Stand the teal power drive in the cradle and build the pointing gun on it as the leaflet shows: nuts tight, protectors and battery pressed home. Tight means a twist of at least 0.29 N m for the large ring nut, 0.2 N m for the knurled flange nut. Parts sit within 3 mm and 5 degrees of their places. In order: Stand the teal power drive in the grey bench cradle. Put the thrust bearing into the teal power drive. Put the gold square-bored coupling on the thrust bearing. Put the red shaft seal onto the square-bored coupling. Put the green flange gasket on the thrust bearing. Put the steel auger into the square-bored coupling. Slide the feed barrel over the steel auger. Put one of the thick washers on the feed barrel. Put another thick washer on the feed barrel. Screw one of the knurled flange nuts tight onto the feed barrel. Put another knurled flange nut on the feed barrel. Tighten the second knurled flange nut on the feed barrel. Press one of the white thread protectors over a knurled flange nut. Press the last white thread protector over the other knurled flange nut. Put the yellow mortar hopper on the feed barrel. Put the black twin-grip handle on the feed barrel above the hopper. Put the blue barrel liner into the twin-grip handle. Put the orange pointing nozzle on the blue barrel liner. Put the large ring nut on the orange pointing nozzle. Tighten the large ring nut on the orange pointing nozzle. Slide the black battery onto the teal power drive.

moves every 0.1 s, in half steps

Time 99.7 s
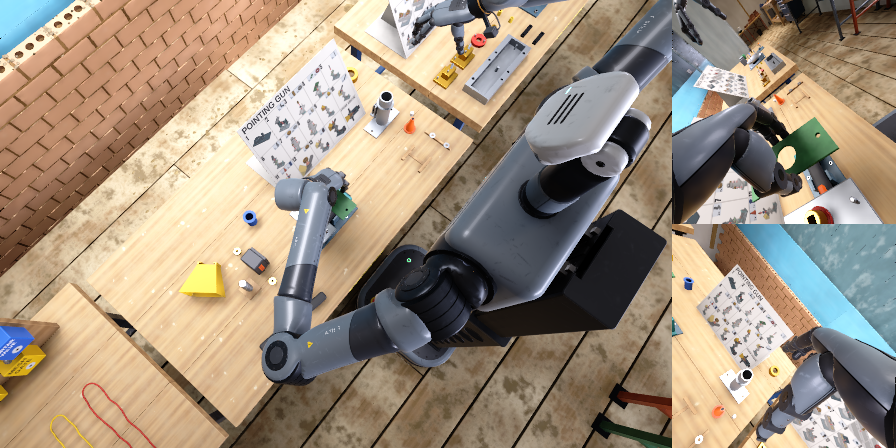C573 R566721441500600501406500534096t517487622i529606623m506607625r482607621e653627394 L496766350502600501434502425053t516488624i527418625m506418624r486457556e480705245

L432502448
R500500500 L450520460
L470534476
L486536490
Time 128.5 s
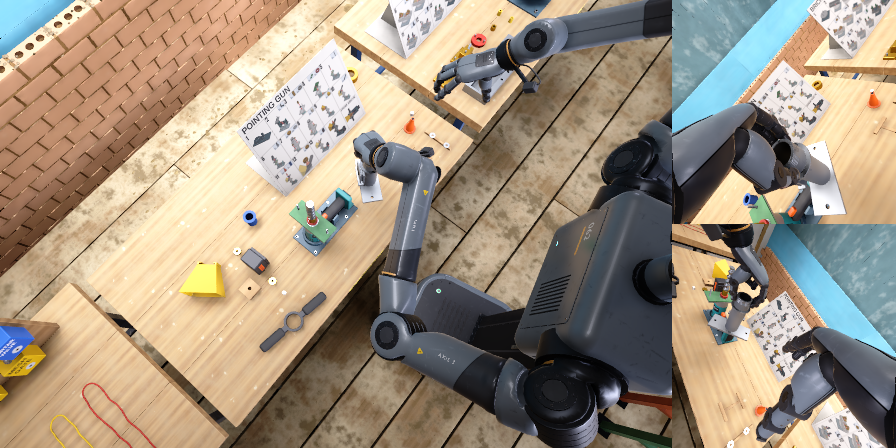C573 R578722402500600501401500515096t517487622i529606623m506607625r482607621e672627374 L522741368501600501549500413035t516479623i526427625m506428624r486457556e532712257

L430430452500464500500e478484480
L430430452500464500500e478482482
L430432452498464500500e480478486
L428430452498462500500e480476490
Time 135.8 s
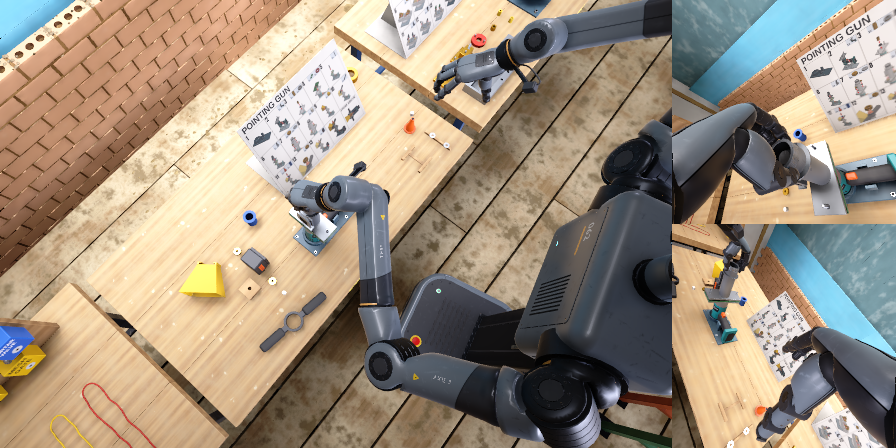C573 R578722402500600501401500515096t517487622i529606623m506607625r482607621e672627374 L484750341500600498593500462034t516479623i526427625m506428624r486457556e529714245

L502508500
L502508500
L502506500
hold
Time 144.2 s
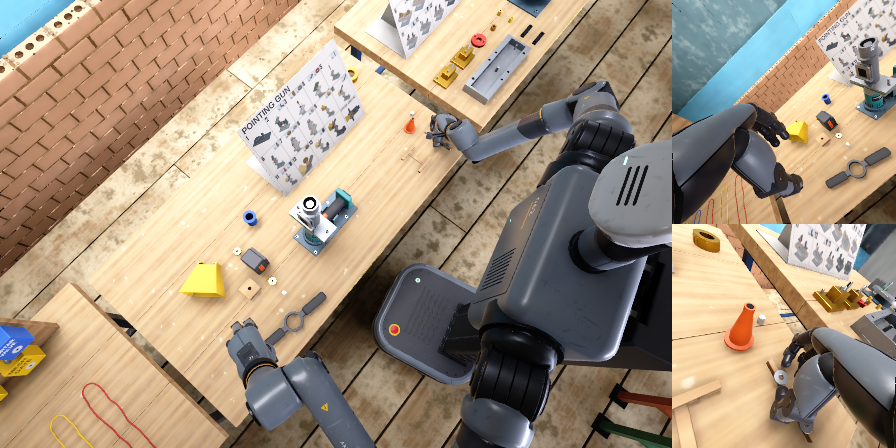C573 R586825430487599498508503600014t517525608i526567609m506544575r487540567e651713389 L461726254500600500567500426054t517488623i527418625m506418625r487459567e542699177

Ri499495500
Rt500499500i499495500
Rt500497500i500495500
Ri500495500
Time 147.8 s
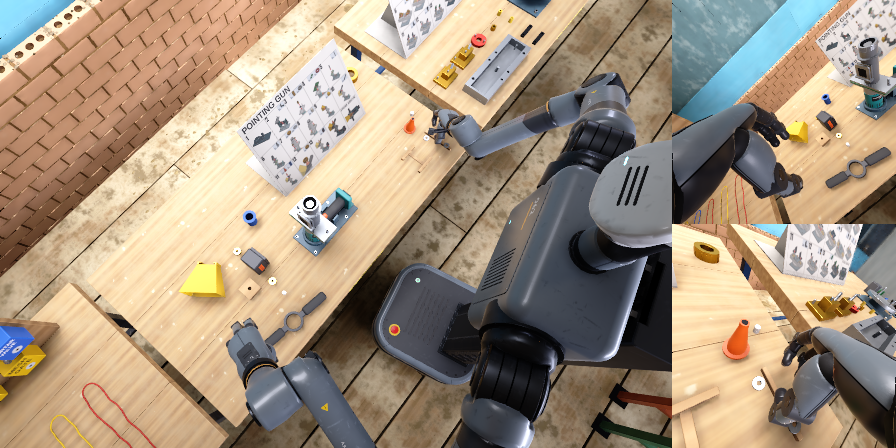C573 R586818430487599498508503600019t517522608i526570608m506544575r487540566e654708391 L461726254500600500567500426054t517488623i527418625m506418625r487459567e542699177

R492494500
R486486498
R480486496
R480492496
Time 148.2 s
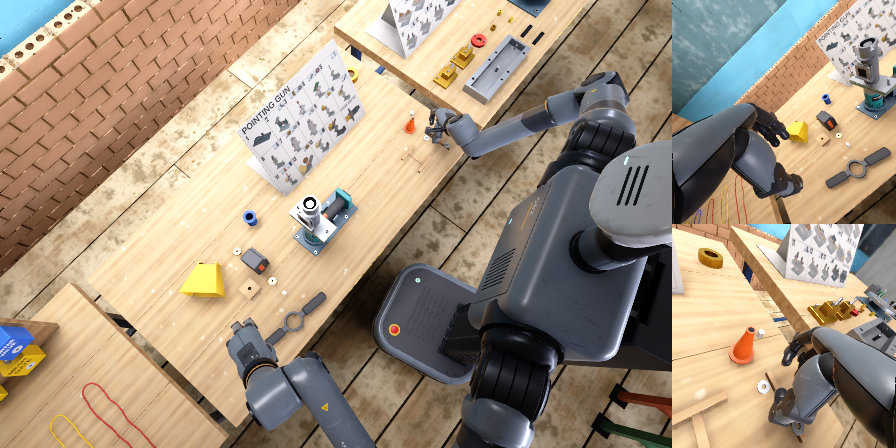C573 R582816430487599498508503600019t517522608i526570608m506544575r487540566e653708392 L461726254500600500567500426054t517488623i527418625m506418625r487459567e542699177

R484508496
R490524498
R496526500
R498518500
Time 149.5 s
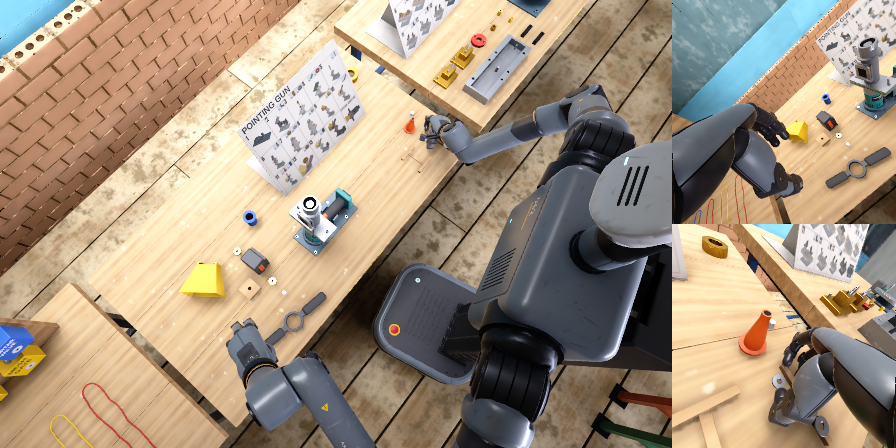C573 R580826430486599500508502600018t517522608i526568606m506544575r487540566e648716389 L462726254500600500567500426054t517488623i527418625m506418625r487459567e542699177

Rt500503500i500498503
Rt500504500
Rt500504500
Rt500504500i500498503
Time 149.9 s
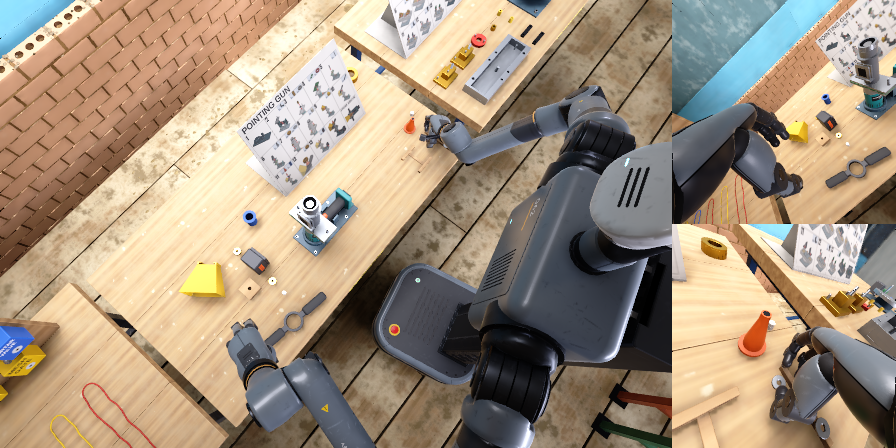C573 R580826430486599500508501600013t517525608i526566606m506544575r487540566e648716388 L462726254500600500567500426054t517488623i527418625m506418625r487459567e542699177

Ri500498503
Rt500503500
Ri500497502
Rt500503499
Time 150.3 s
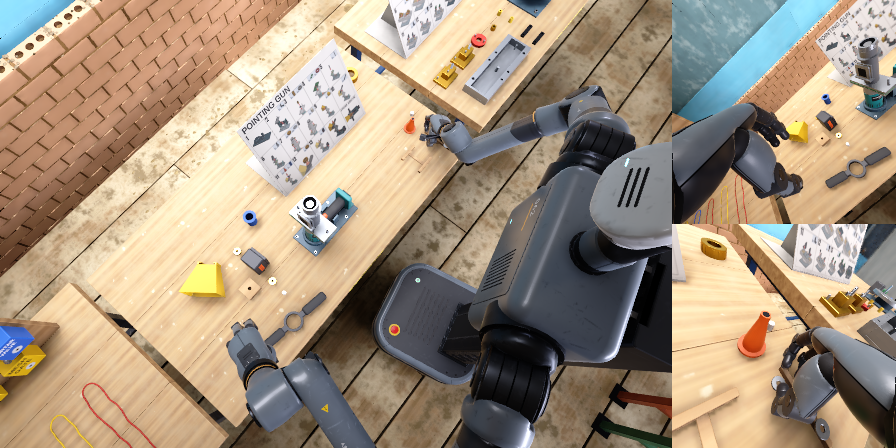C573 R580826431486599501508501600009t518529608i526565607m506544575r487540566e648716389 L462726254500600500567500426054t517488623i527418625m506418625r487459567e542699177

hold
Rt500502500
Rt500502500
hold
Rt500502500i500502502
Rt500502500
hold
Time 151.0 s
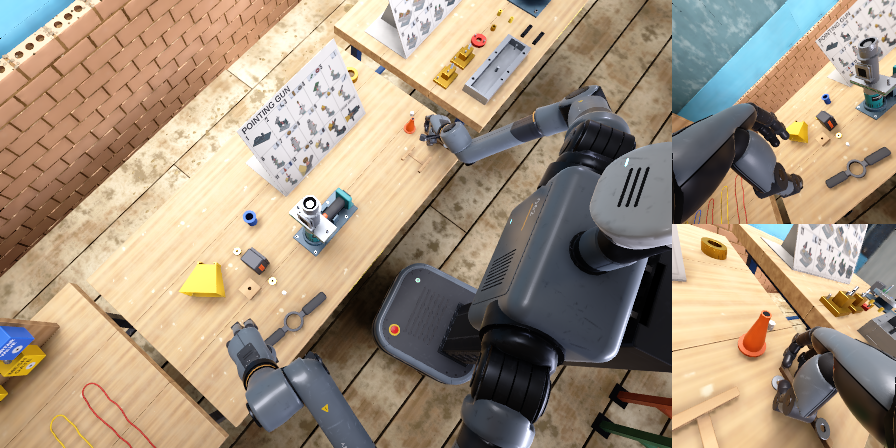C573 R580826430486599500508501600005t518533608i526566606m506544575r487540566e648716389 L462726254500600500567500426054t517488623i527418625m506418625r487459567e542699177

Rt500502500i500503503
hold
R502514492t499502500
Ri500503503
hold
Rt500501500
hold
Rt500497500
Rt501499499i500500502m500500499r500500499
Rt501501498i500499501m500500497r500500497
Rt501502499
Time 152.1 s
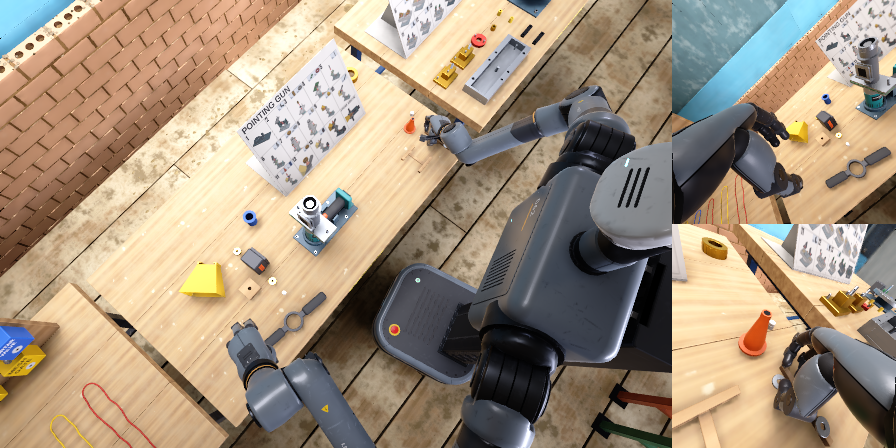C573 R580826430486599500508501600004t517535607i526567606m506544573r487540565e648716388 L462726254500600500567500426054t517488623i527418625m506418625r487459567e542699177

Ri500499502m500500497r500500497
Rm500500497r500500497
Rm500500497r500500497
Rm500500497r500500497
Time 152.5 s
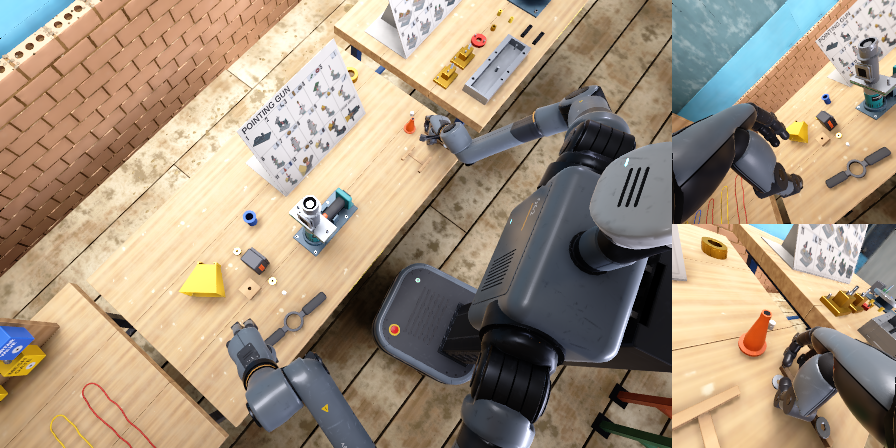C573 R580826430486599500508501600003t518536606i526567606m506544569r487540561e648716388 L462726254500600500567500426054t517488623i527418625m506418625r487459567e542699177

Rm500500497
Rm500500497r500501498
Rm500501498
Rr500501499
Rr500501499
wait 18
R500502502500500500500
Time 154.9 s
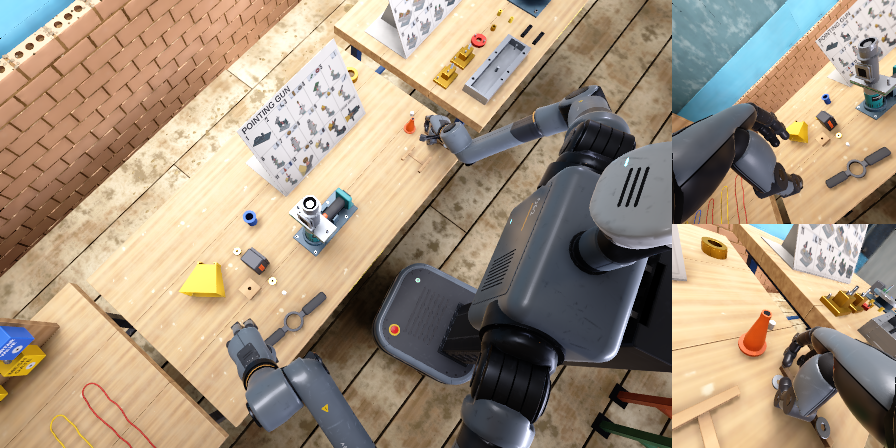C573 R580826430486599500508501600003t518536606i526567606m506545565r487542558e648716388 L462726254500600500567500426054t517488623i527418625m506418625r487459567e542699177

hold
Ri500499501
Rt500501500
hold
R500500500500500500500i500500501
hold
Rt500501500i500499501
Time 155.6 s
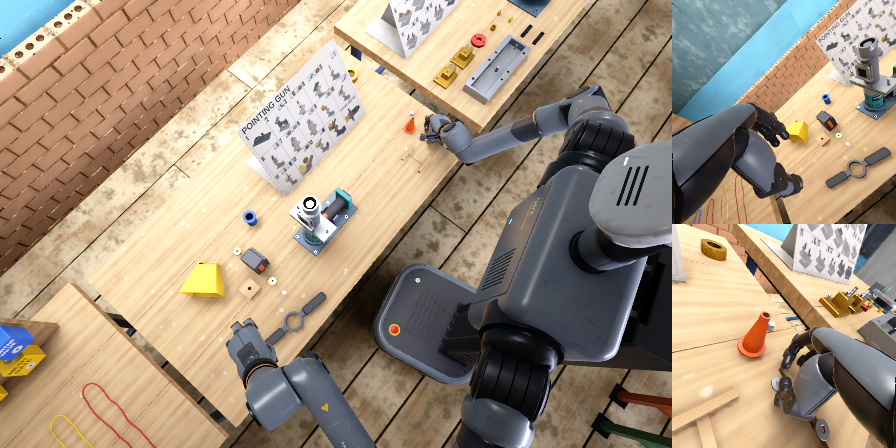C573 R580826431486599501508500600000t518538606i526564607m506545565r487542558e648716388 L461726254500600500567500426054t517488623i527418625m506418625r487459567e542699177

hold
R500500500
Rt500501499i500499500
hold
Rt500501500
hold
Rt500498501i500500501m500500501r500500501
Rt499491502i500503501m500499505r500499505
Rt499485502i500506502m500500506r500499505
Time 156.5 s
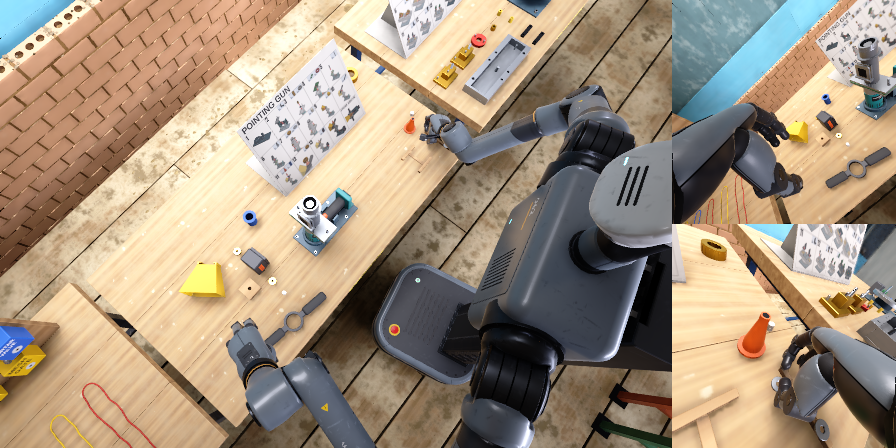C573 R580826431486599501508500600004t518534607i526564608m506544569r487541561e648716388 L461726254500600500567500426054t517488623i527418625m506418625r487459567e542699177

Rt499486502i500507501m500500506r500499506
Ri501507501m500500505r500499505
Rt500496499
Ri500504502
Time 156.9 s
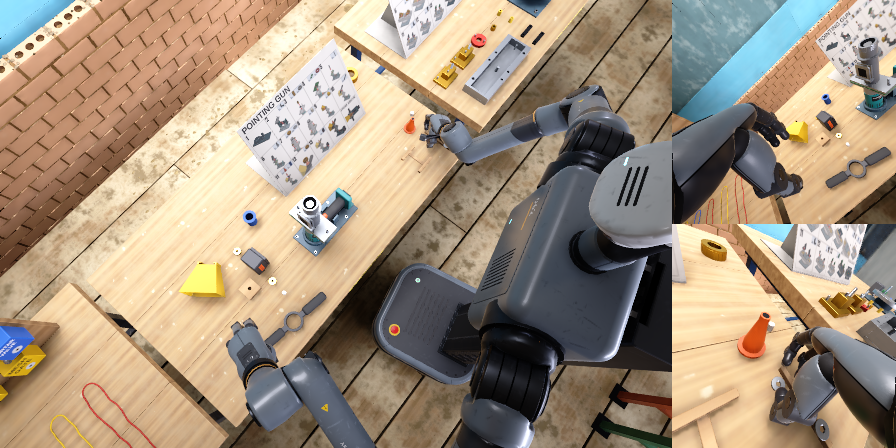C573 R580825431486599501508500600018t517523608i526570608m506544574r487540567e648716388 L461726254500600500567500426054t517488623i527418625m506418625r487459567e542699177

Ri500503502
R500500498498500500500i500503502
R502498494496500498500
R502486494496498498500
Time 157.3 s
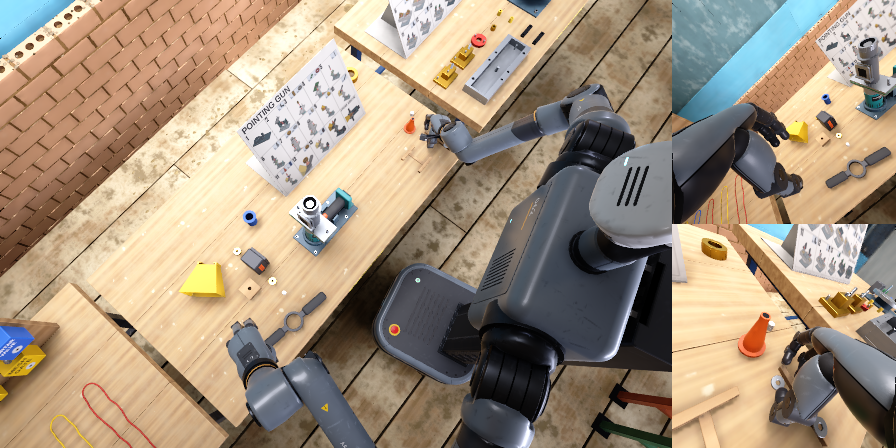C573 R581825430486599499508502600020t517522607i526573610m506544575r487540567e649715389 L461726254500600500567500426054t517488623i527418625m506418625r487459567e542699177

R500470500
R496466502i500498499
R498474502i500497499
R500486500
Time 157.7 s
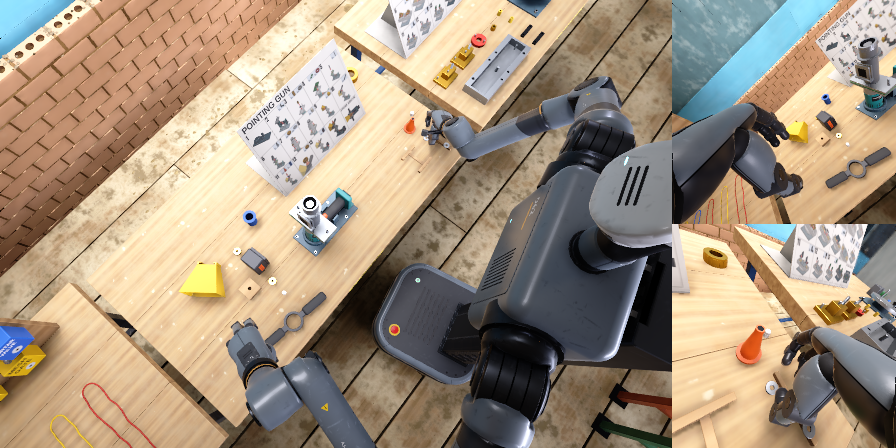C573 R580819430487599499507502600019t517522607i526571609m506544575r487540567e651711391 L462726254500600500567500426054t517488623i527418625m506418625r487459567e542699177

hold
hold
R500490500
R500484498498502500500
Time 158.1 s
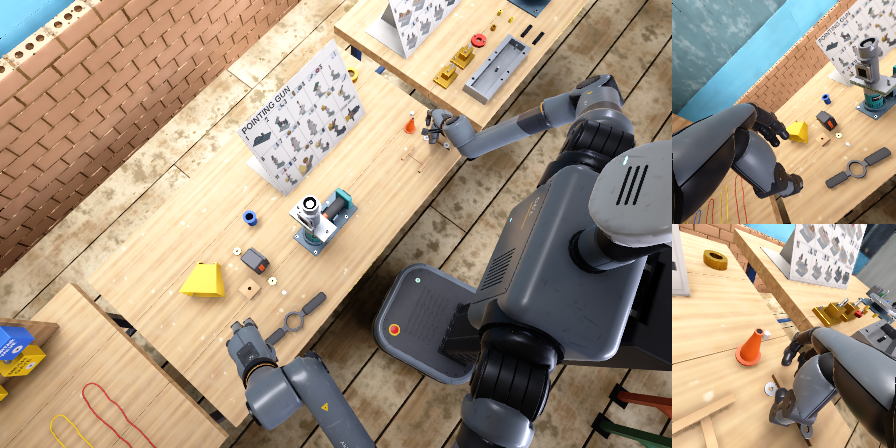C573 R580817430487599499508502600019t517522607i526570609m506544575r487540567e652710391 L461726254500600500567500426054t517488623i527418625m506418625r487459567e542699177

R502496496
R500512498
R500522498
R500524500
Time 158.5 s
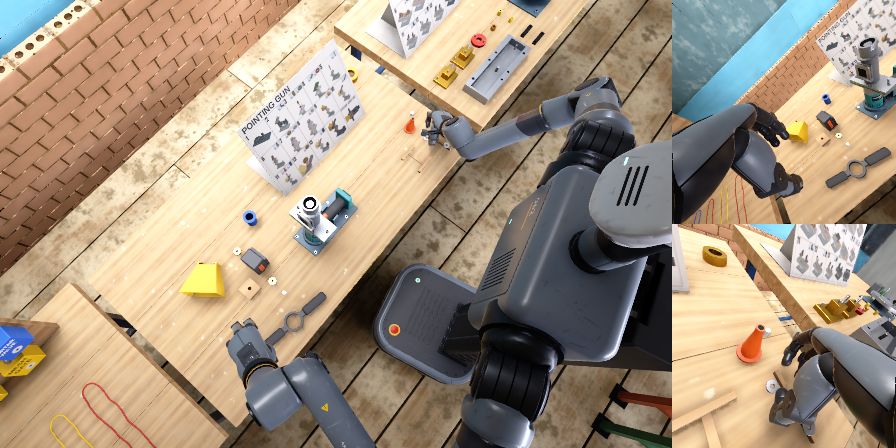C573 R581820429487599498508503600019t517522607i526570609m506544575r487540567e651711391 L461726254500600500567500426054t517488623i527418625m506418625r487459567e542699177

R500516500
hold
hold
hold
R502516500
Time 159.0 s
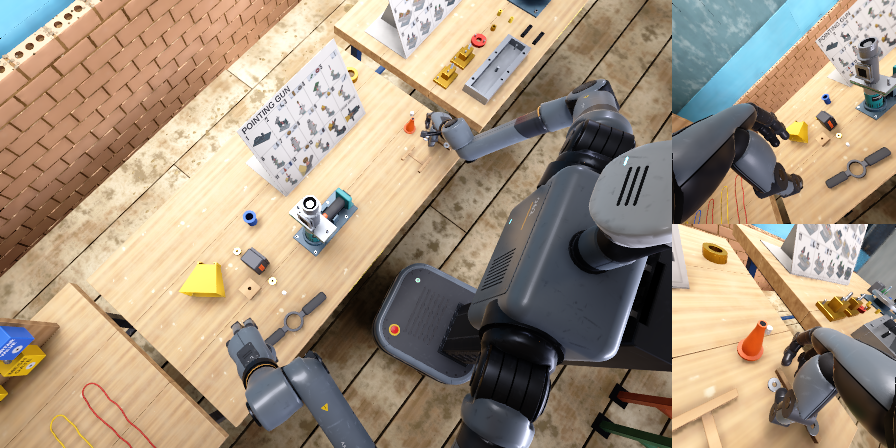C573 R580821429487599498508503600019t517522607i526570609m506544575r487540567e651713390 L461726254500600500567500426054t517488623i527418625m506418625r487459567e542699177

R502530500e486516496
R502530498500500498500
R500524498
R502518496
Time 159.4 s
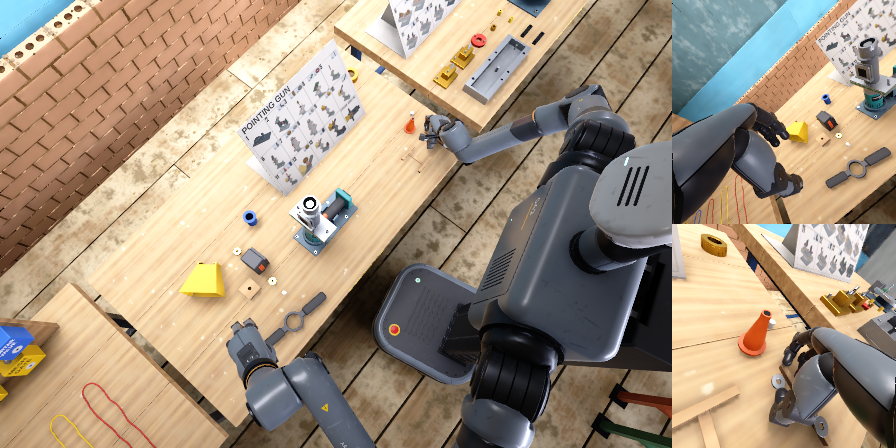C573 R581826430487599499508502600018t517522607i526569606m506544575r487540567e648716389 L462726254500600500567500426054t517488623i527418625m506418625r487459567e542699177

R502516494t500504500i499497502
Ri499498502
Rt500504500
Rt500503500i499498502
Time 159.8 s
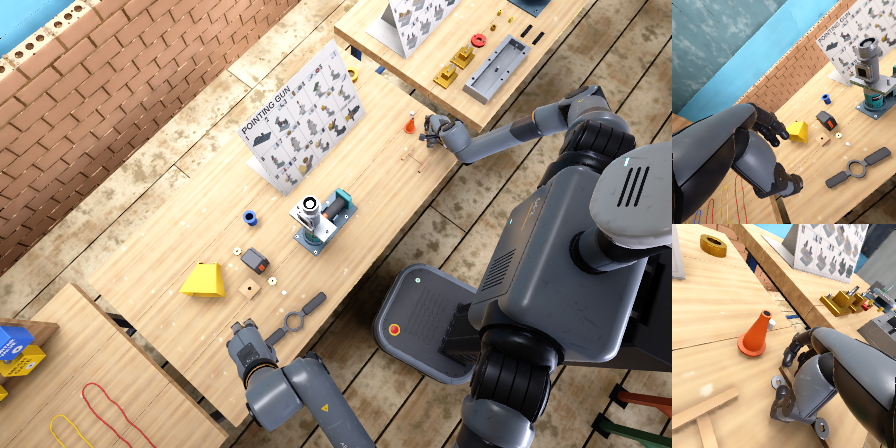C573 R581826430487599500508501600013t517526607i526567606m506544575r487540567e648716389 L462726254500600500567500426054t517488623i527418625m506418625r487459567e542699177

Ri500498503
Rt500502500
Rt500502500
Rt500503500i500498502
Ri500497502
Rt500502500
Rt500502500
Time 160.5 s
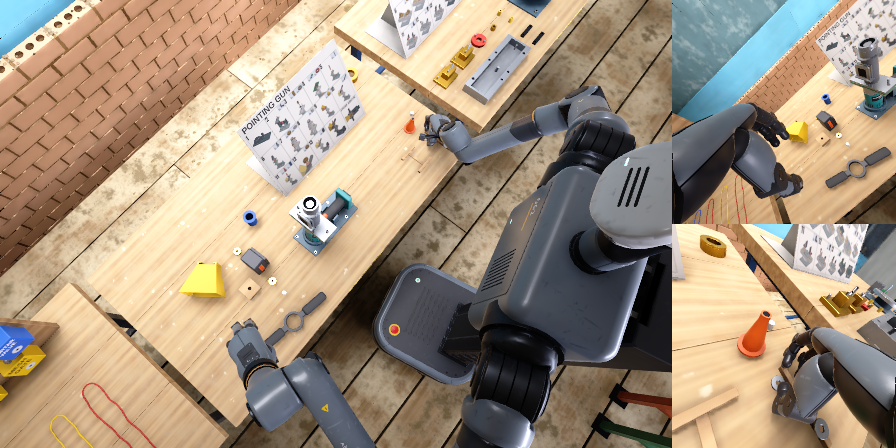C573 R581826431487599500508501600007t517531608i526566606m506544575r487540567e648716389 L462726254500600500567500426054t517488623i527418625m506418625r487459567e542699177

hold
Ri500498502
Rt500501500
Rt500501500
Rt500502500
Rt500502500
Rt500502500i500502502
Rt500502500
Rt500502500
Ri500503503
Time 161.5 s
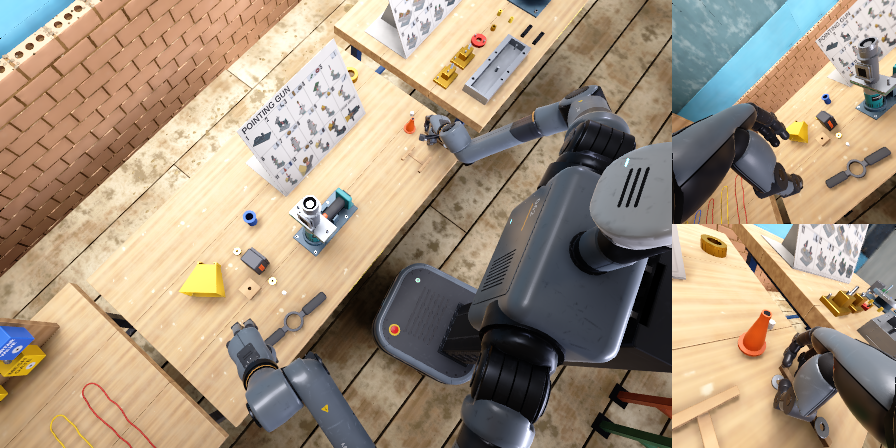C573 R581826430487599500508501600004t517536608i526567606m506544575r487540567e648716389 L462726254500600500567500426054t517488623i527418625m506418625r487459567e542699177

Rt500502500
Ri500503503
hold
Rt500501500
Rt500501500
Rt500501500
Rt500501500
Rt500501500
Rt500501500
Rt500498499i500501502r500500499
Rt500500498i500499502m500500497r500500497
hold
Ri500499502m500500497r500500497
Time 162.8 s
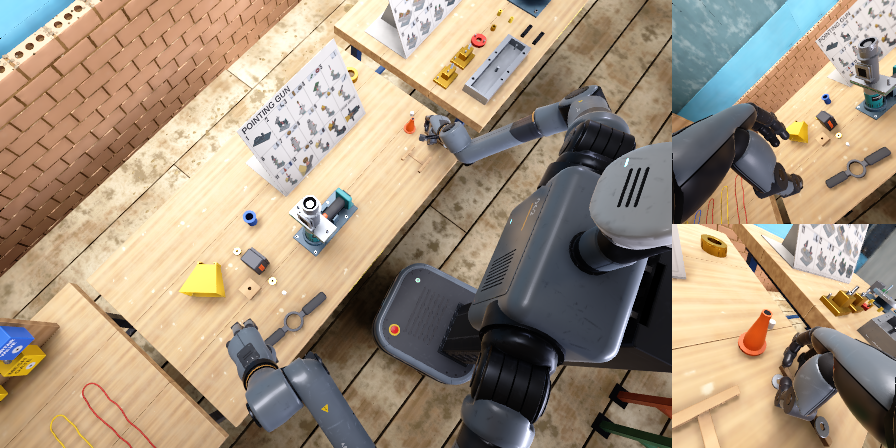C573 R580826430487599500508501600002t517538606i526567606m506544572r487540564e648716389 L462726254500600500567500426054t517488623i527418625m506418625r487459567e542699177

Rm500500497r500500497
Rm500500497r500500497
Rm500500497r500500497
Rm500500497r500501497
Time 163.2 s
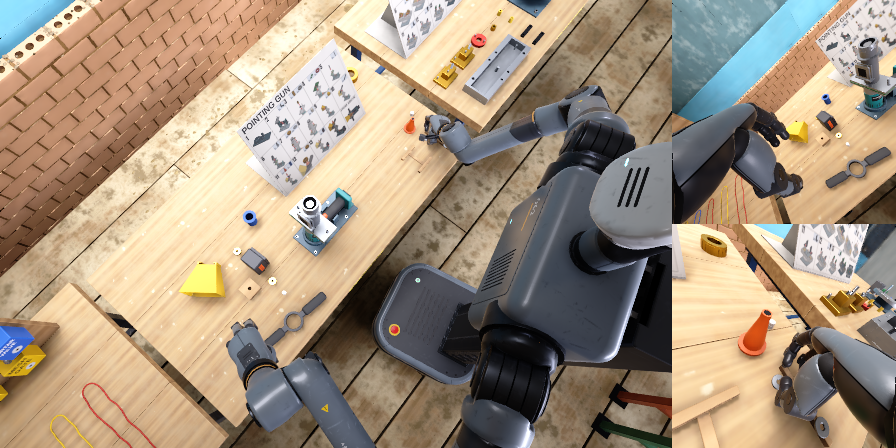C573 R580826430487599500508501600001t518538606i526567606m506544569r487540561e648716389 L462726254500600500567500426054t517488623i527418625m506418625r487459567e542699177

Rm500500497
Rm500500497
Rr500501499
hold
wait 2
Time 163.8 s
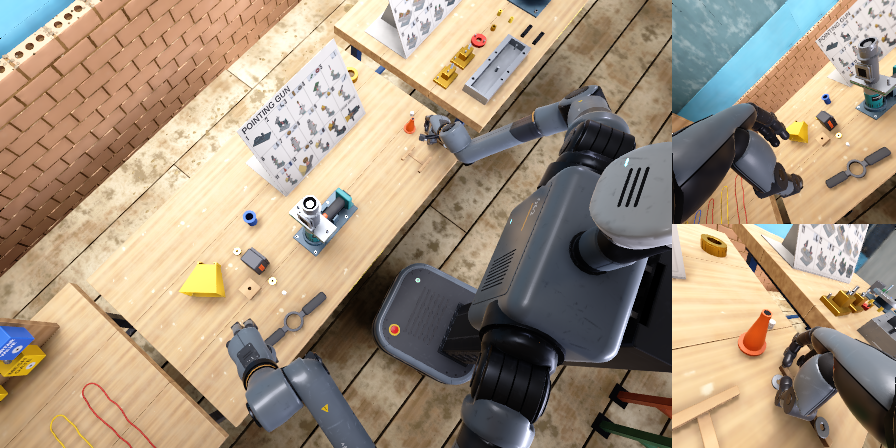C573 R580826430487599500508501600001t518538606i526567606m506544565r487542558e648716389 L462726254500600500567500426054t517488623i527418625m506418625r487459567e542699177

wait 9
R500502502500500500500
hold
hold
Rt500501500i500500501
hold
R500500500500500500500
hold
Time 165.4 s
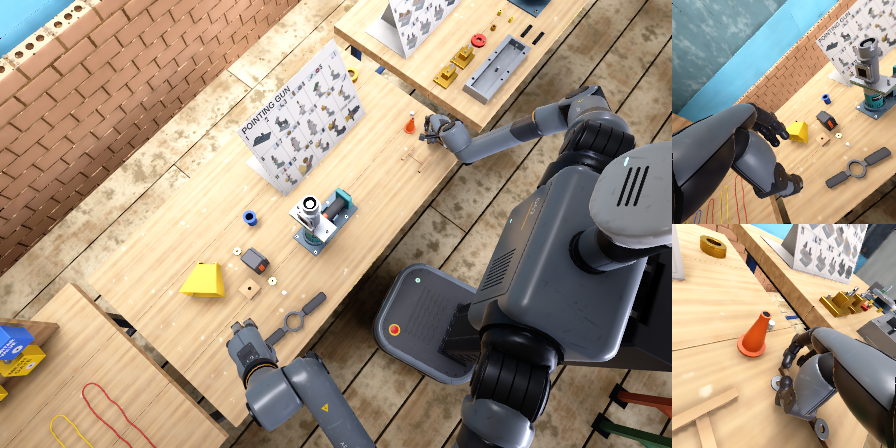C573 R581826431487599500508501600000t518539606i526565607m506544565r487542558e648716389 L461726254500600500567500426054t517488623i527418625m506418625r487459567e542699177

Rt500501500
Ri500500501
hold
Rt500498501i500501501m500500502r500500501
Rt499490502i500503501m500500506r500499505
Rt499484503i500505502m500500506r500498507
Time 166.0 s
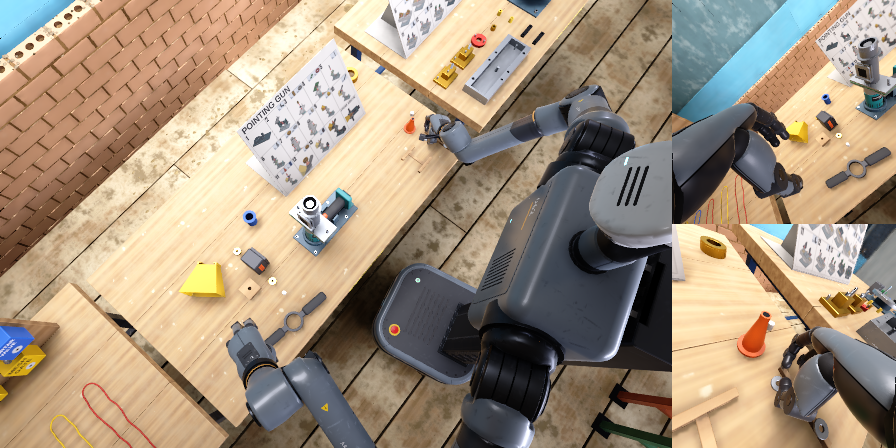C573 R580826430487599500508501600004t517534607i526566607m506544569r487541561e648716389 L461726254500600500567500426054t517488623i527418625m506418625r487459567e542699177

Rt500486501m500500506r500498507
Rt500491500i500506502m500500505
Rr500500502
Ri500505502
Ri500505502
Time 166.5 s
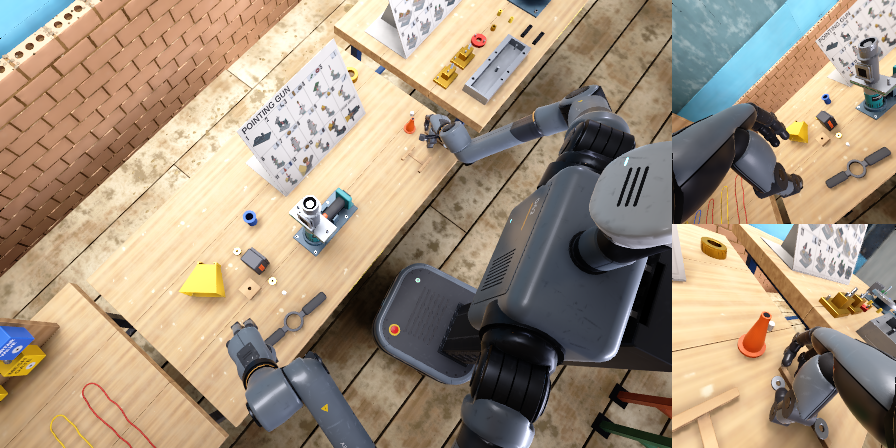C573 R580825430487599500508501600018t517522608i526569608m506544575r487540567e648716389 L461726254500600500567500426054t517488623i527418625m506418625r487459567e542699177

R502502498498500500500
R502498494496500500500
R502484496i500504502
R502468502
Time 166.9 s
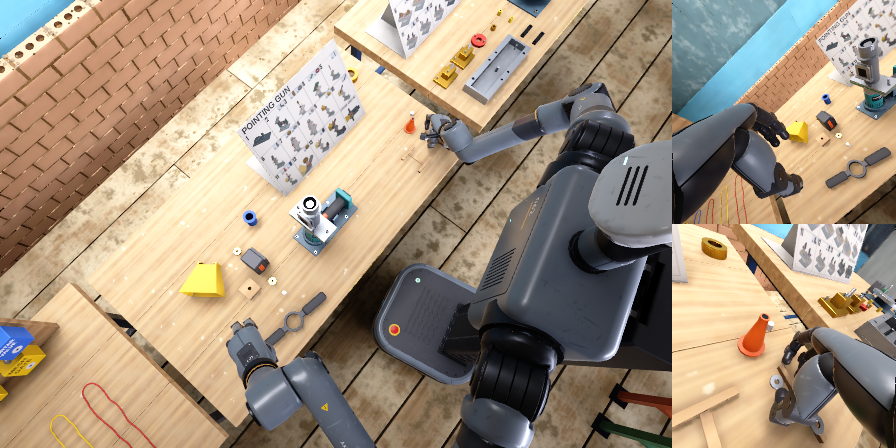C573 R581823430487599499508502600020t517522608i526574610m506544575r487540567e649714389 L461726254500600500567500426054t517488623i527418625m506418625r487459567e542699177

R500466504i500498500
R500476502i500497499
R500488500i500497499
hold
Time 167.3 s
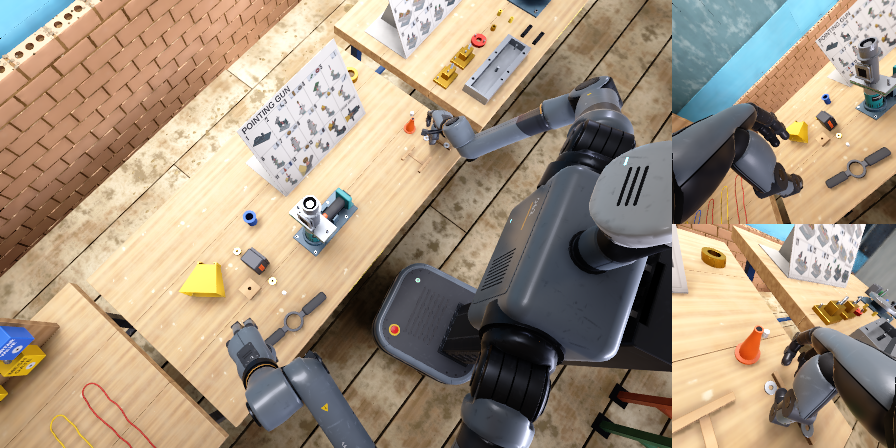C573 R581818430487599499508502600019t517522608i526571609m506544575r487540567e651711391 L461726254500600500567500426054t517488623i527418625m506418625r487459567e542699177

hold
R500490500498500500500
R498482498
R498494498500498500500
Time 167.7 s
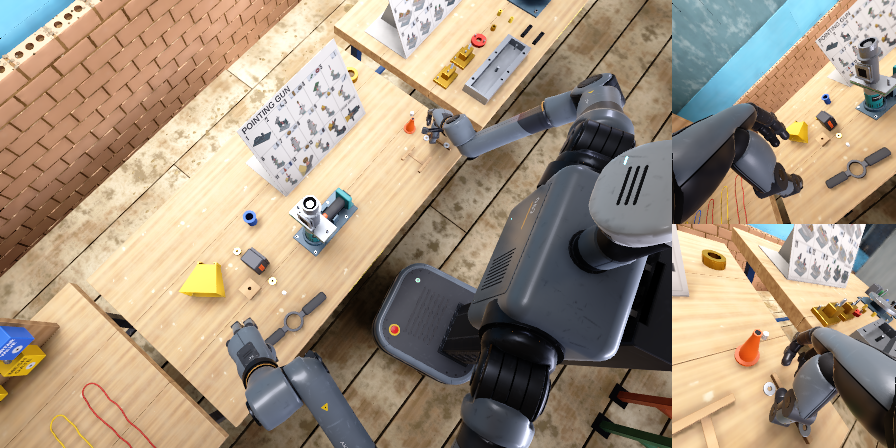C573 R581816430487599498508503600019t517522608i526571609m506544575r487540567e652709391 L461726254500600500567500426054t517488623i527418625m506418625r487459567e542699177

R500512498
R500522498
R500524500
R500516500
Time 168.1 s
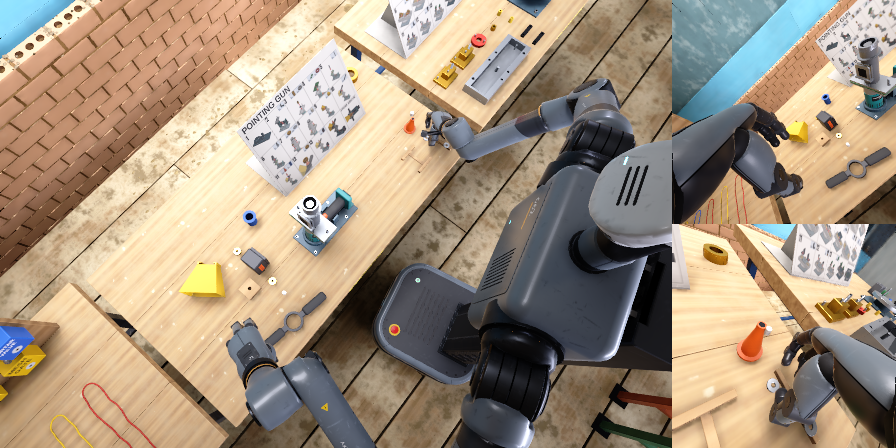C573 R581821429487599498507503600019t517522608i526571609m506544575r487540567e651712390 L461726254500600500567500426054t517488623i527418625m506418625r487459567e542699177

hold
hold
R500516500e490506500
R502530500
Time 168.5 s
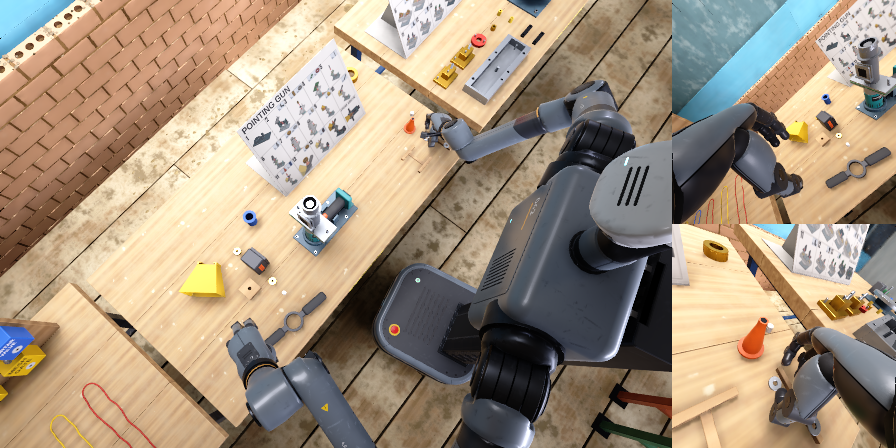C573 R581823429487599498507503600019t517522608i526571609m506544575r487540567e650713390 L462726254500600500567500426054t517488623i527418625m506418625r487459567e542699177

R500532498
R500526498
R502518496
R502516494t501504499i500497502
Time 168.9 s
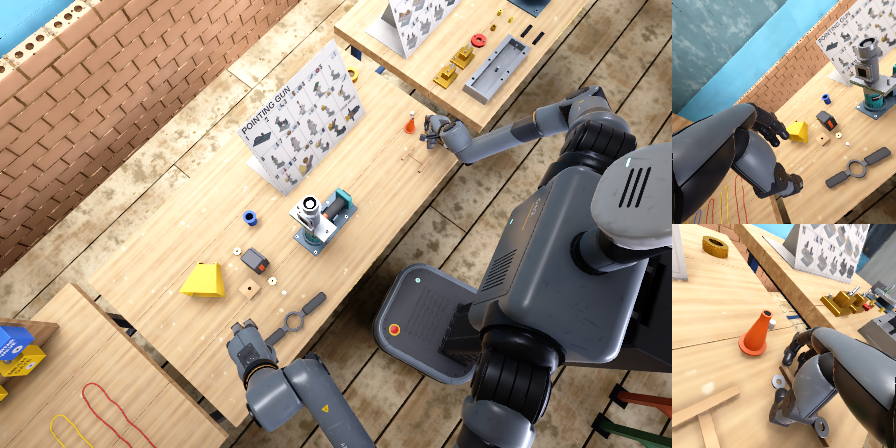C573 R580826430487599500507501600018t517522608i526569607m506544575r487540567e648716388 L462726253500600500567501426054t517488623i527418625m506418625r487459567e542699177

hold
Rt500504500
Rt500503500
Ri500498503
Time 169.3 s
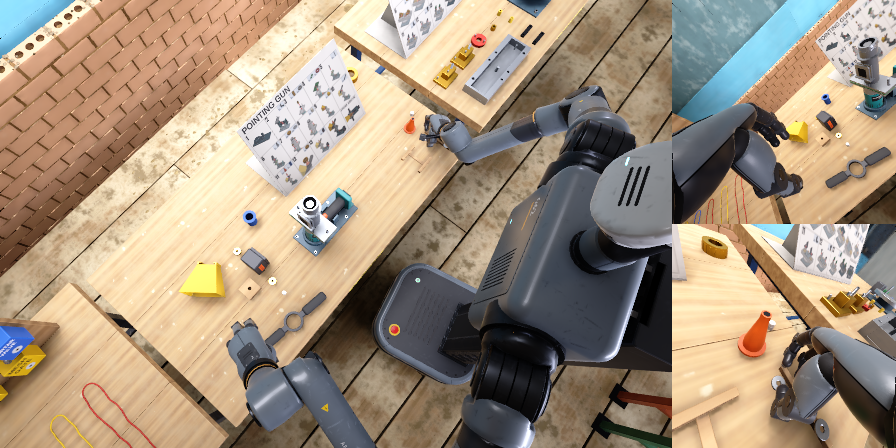C573 R580826431486599500507501600012t517527607i526567606m506544575r487540567e648716388 L462726254500600500567500426054t517488623i527418625m506418625r487459567e542699177

Rt500502500
Rt500502500
Rt500502500i500497502
Rt500503500
hold
Ri500497502
Rt500501500
Rt500501500
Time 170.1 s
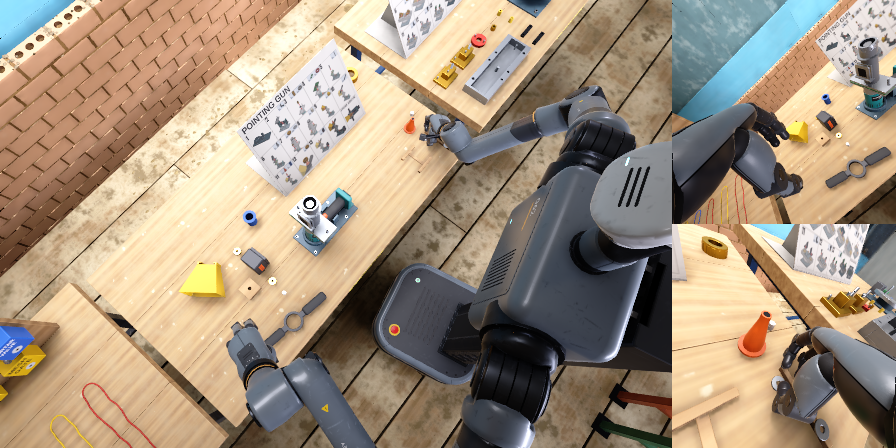C573 R580826431487599500508501600007t518532608i526565607m506544575r487540567e648716388 L462726254500600500567500426054t517488623i527418625m506418625r487459567e542699177

Rt500499500
Rt500497500i500498502
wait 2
Rt500499500i500498502
Ri500500502
Rt500502499m500500499r500500499
Rt500504499i500499501m500500497r500500497
Rt500504499
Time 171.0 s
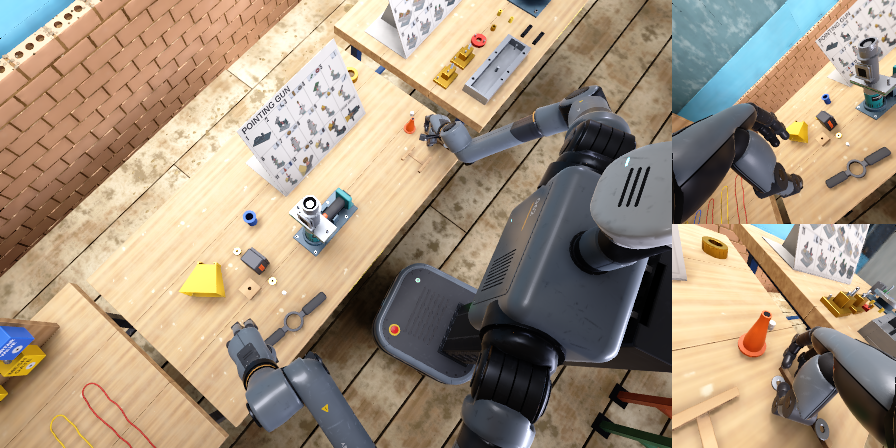C573 R580826430487599500507501600008t517530607i526565606m506544574r487540566e648716388 L462726254500600500567500426054t517488623i527418625m506418625r487459567e542699177

Rm500500497r500500497
Rm500500497r500500497
Rm500500497r500500497
Rm500500497r500500497
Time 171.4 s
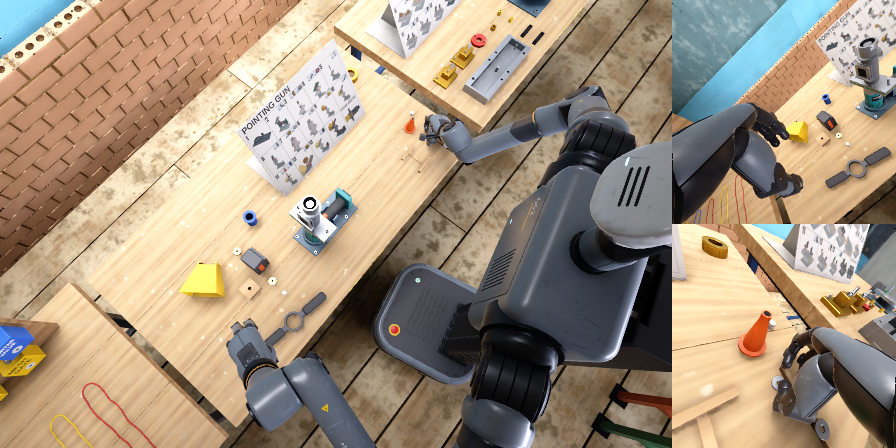C573 R580826430487599500507501600006t518533606i526565606m506544570r487540562e648716388 L462726254500600500567500426054t517488623i527418625m506418625r487459567e542699177

Rm500500497
Rm500500497r500501498
Rm500500497
Rr500501499
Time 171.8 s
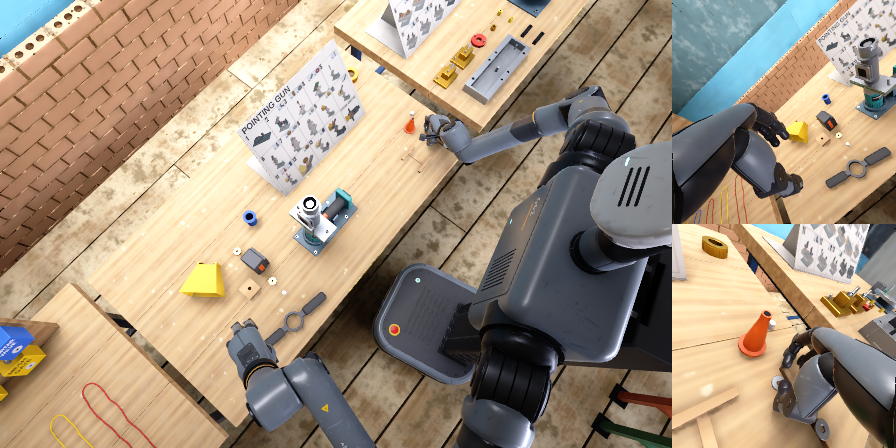C573 R580826430487599500507501600006t518533606i526565606m506544566r487541559e648716388 L462726254500600500567500426054t517488623i527418625m506418625r487459567e542699177

Rr500501499
Rr500501499
Rm500501500
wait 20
R500502502500500500500
hold
R500502500t500501500i500499501
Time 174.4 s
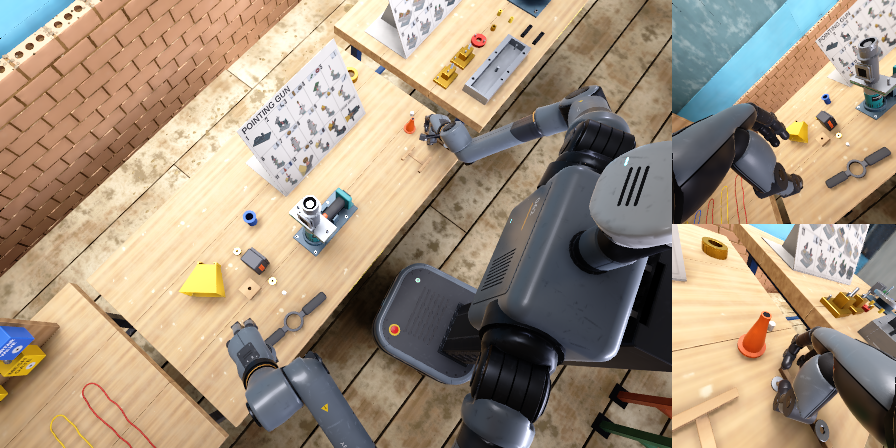C573 R580826431486599500507501600005t518533606i526563607m506545565r487542558e648716388 L462726254500600500567500426054t517488623i527418625m506418625r487459567e542699177

Ri500499501
hold
Rt500501500
R500500500500500500500t500501500i500499501
Rt500502500
Ri500498500
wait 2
Rt500496501i500502501m500499503r500499503
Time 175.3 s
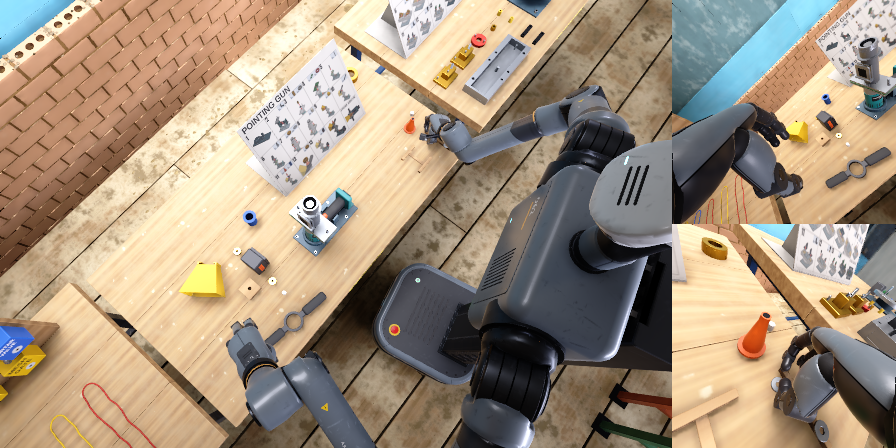C573 R580826431486599500507501600001t518535606i525561607m506545565r487542558e648716388 L461726254500600500567500426054t517488623i527418625m506418625r487459567e542699177

Rt500490501i501507501m500499507r500498506
Rt500488501i501509502m500499508r500499508
Ri501509501m500500506
Ri501507501m500500504r500500503
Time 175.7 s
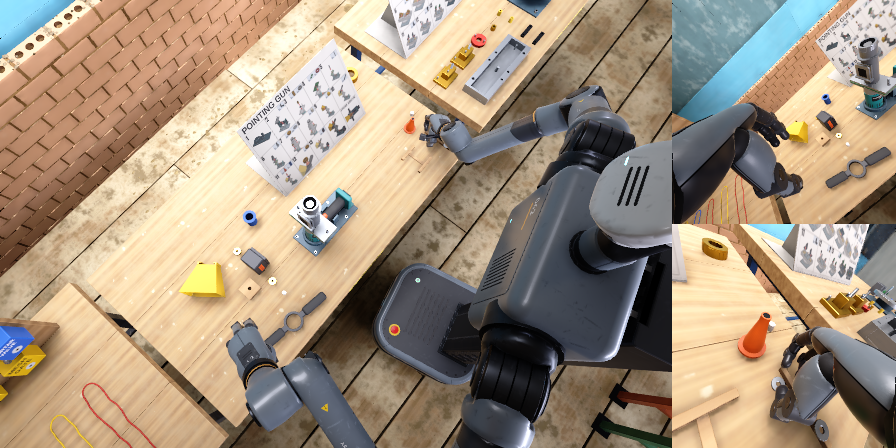C573 R580825431486599500507501600015t518524608i526568608m506544573r487540566e648716388 L461726254500600500567500426054t517488623i527418625m506418625r487459567e542699177

Rm500500502
Ri500504502
R500502500t500499500
R500500496496500500500i500500501
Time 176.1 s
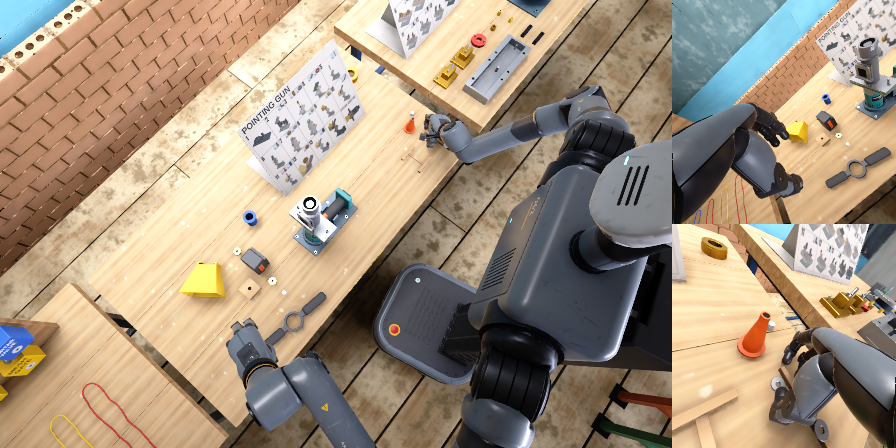C573 R580826431487599500507501600019t518523608i526573610m506544575r487540567e648716388 L461726254500600500567500426054t517488623i527418625m506418625r487459567e542699177

R500490492496500498500i500498500
R500474496i500497499
R500466502i500496499
R500470504
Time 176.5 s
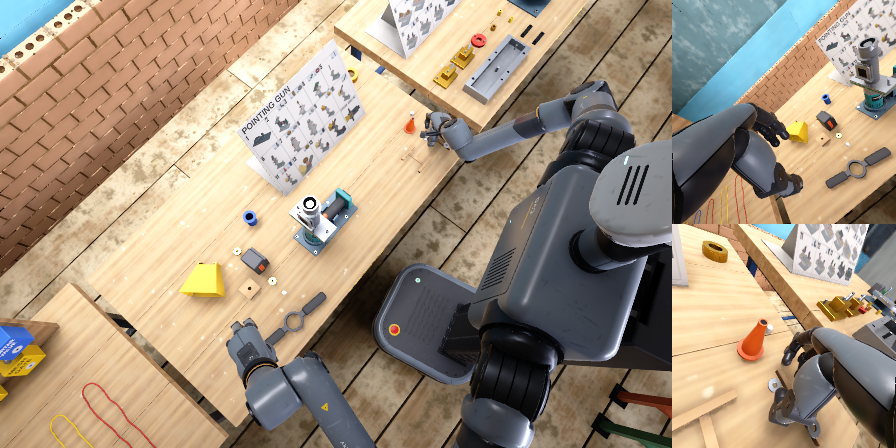C573 R580821430487599498508503600019t517522608i526571609m506544575r487540567e650713390 L461726254500600500567500426054t517488623i527418625m506418625r487459567e542699177

R500480502
hold
R500498502i500501500
hold
